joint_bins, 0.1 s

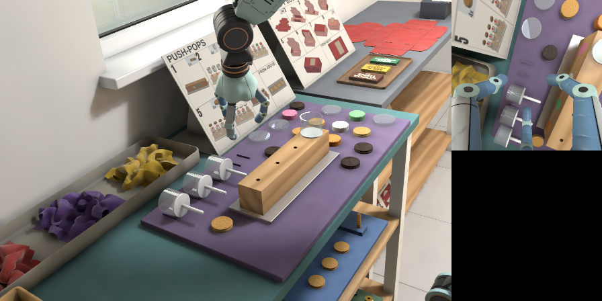R joints -22 34 94 -29 43 -123, 531 147 146, 20 -22 -96, -95 21 -24, 74, tips 0 -45 147, 39 23 146, -39 22 146. Torso joints 280. Base. Camera -99 985 651, 55 -68 -48, -81 -58 -10

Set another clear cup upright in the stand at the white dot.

131 140 107 147 144 103 134 128 128 128 128 128 128 128 128 128 128 128 128 128
